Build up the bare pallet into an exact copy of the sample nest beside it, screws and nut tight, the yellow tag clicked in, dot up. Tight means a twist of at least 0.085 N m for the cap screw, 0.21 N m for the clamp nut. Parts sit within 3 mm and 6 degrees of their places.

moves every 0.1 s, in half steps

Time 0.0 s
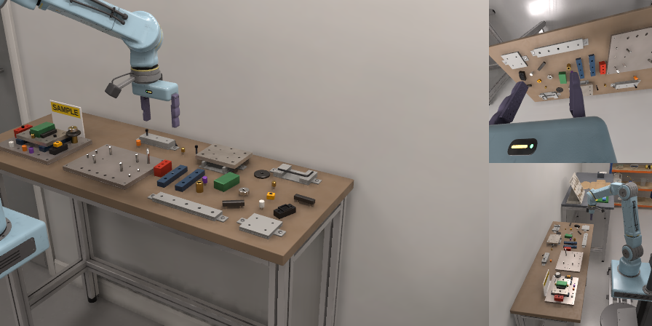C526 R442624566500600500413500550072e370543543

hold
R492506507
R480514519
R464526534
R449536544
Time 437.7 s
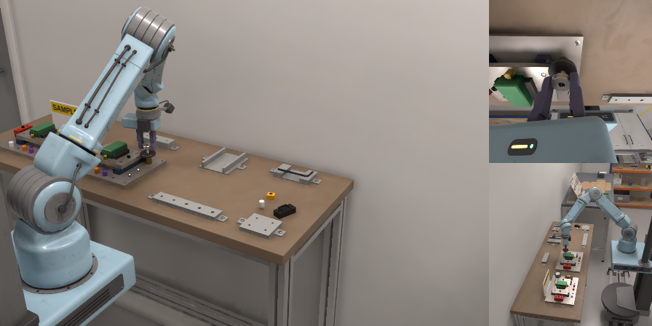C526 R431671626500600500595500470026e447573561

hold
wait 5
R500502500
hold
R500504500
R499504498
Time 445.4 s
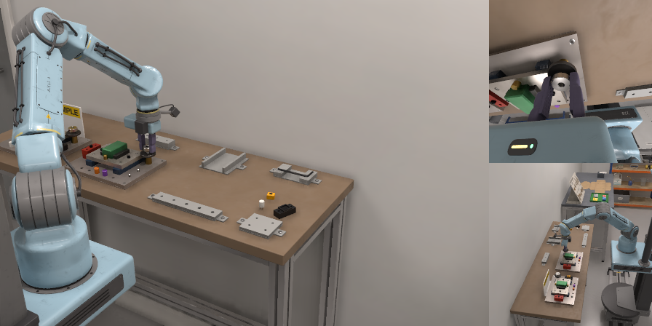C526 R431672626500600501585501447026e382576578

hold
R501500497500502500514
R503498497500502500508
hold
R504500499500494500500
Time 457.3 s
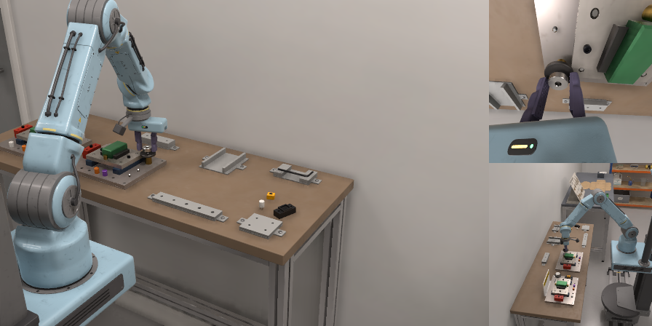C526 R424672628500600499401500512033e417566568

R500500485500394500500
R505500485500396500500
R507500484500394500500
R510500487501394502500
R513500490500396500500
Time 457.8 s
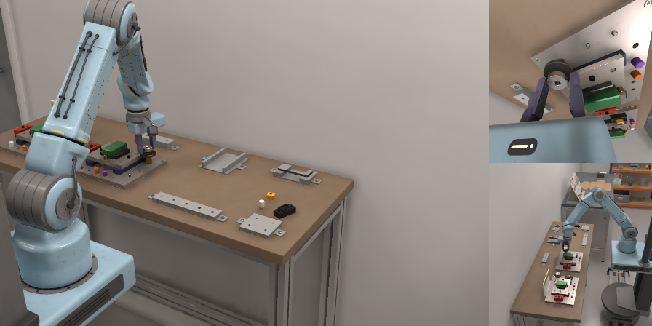C526 R425672624500600500437500422033e427565564

R515500494500396500500
R514500497500394500500
R516500498500396500500
R515502500500396500500
R515502505500396500500
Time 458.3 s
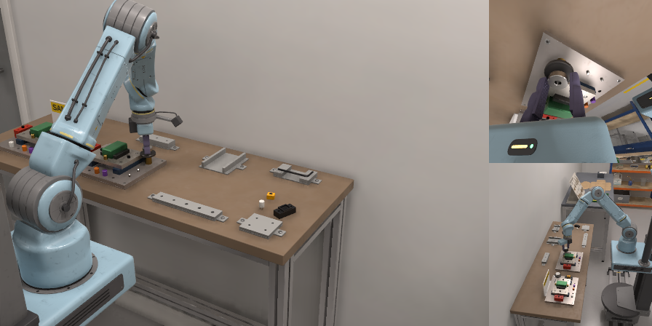C526 R429672623501600500521500402033e438568561

R514500507498394501500
R513500510498398501500
R509502512501408502500
R506502510501424502500
R502500506500458500500
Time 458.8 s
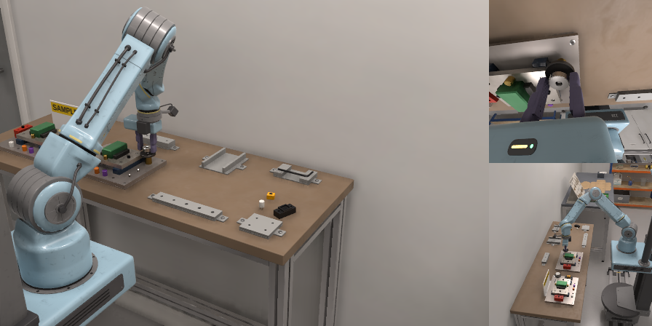C526 R432672626500600500593501463033e447573561

hold
R498500501500498500500e506504500
hold
hold
hold
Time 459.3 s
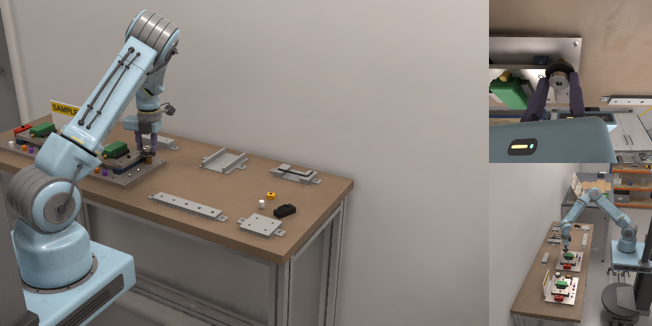C526 R432672626500600500595500470033e449574561

hold
R498500501
R496502501500500500466
R496502501
hold
hold
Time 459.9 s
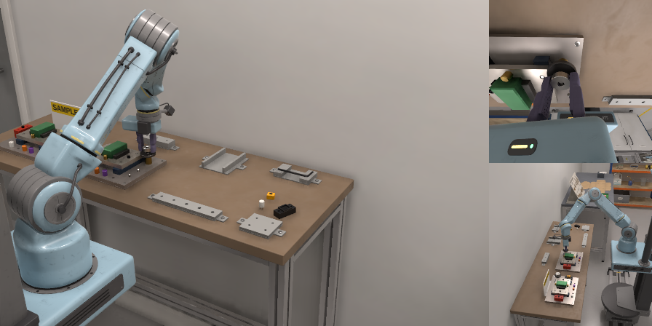C526 R431672626500600500595500470026e448574561

hold
hold
hold
hold
R500500500500506500500
R499500496500532500500
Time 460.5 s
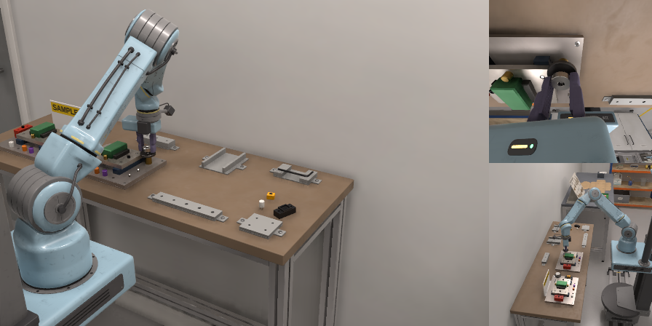C526 R431672626500600500595500468026e448574561

R497500493500562500500
R494500491500584500500
R492500490500598500500
R490500491500604500500
R489500494500606500500
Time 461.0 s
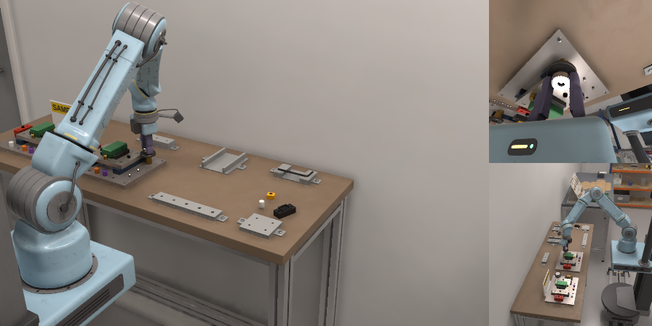C526 R430672624500600500553500415026e441570562

R488502496500606500500
R488502498500604500500
R489502500500604500500
R490502502500608500500
R489502504500606500500
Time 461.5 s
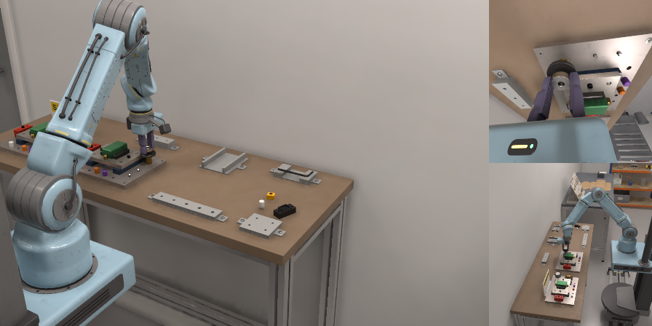C526 R427672624500600500457500410026e430566564

R490500506498604501500
R492500507498606501500
R492500507498606501500
R495500509498606501500
R497500510498606501500
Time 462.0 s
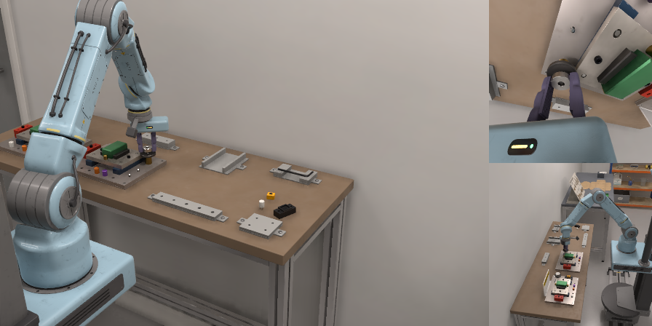C526 R425672627500600500401500487026e420566567

R499500509498606501500
R502500510498606501500
R504500509498606501500
R506500509500606500500
R507500506500606500500
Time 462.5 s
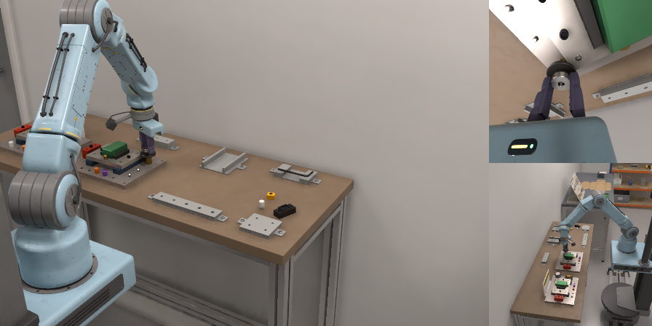C526 R426672630500600500443500582026e410567571

R509500505500606500500
R510500503500606500500
R509500501500604500500
R508500499500604500500
R509500494500606500500
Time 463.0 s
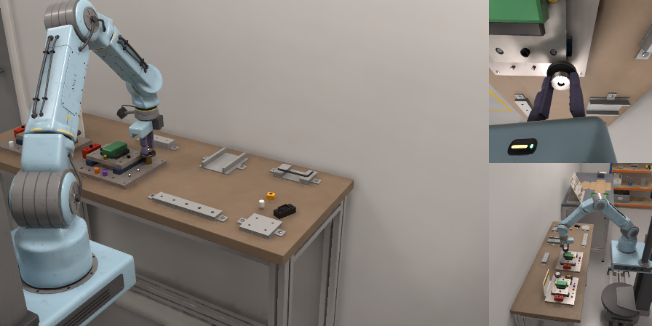C526 R430672630500600500538500592026e401569574

R508500493500606500500
R507500491500606500500
R505500491500606500500
R503500490500606500500
R502500488500606500500e464512506
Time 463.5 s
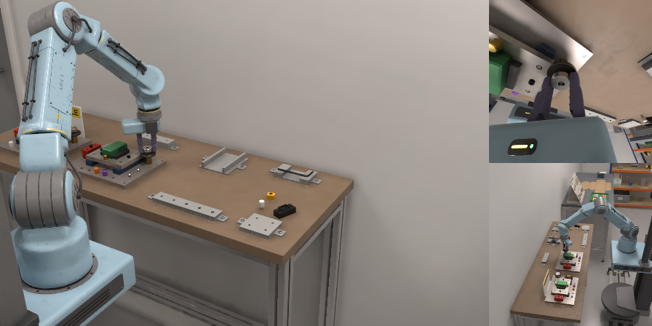C526 R431672628500600500596500527026e391572577

R500500489500604500500
R498500490500594500500
R497500493500576500500
R499500496500544500500
hold
